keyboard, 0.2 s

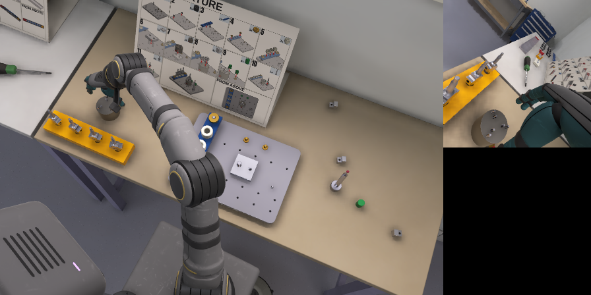R -294 1022 557, 1 100 -1, -90 1 43, 80, tips 13 -7 104, 18 86 105, 4 85 106. Base. Camera 1126, 1 93 38, 100 -1 0

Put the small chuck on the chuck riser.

> a5 f16 w2 x1
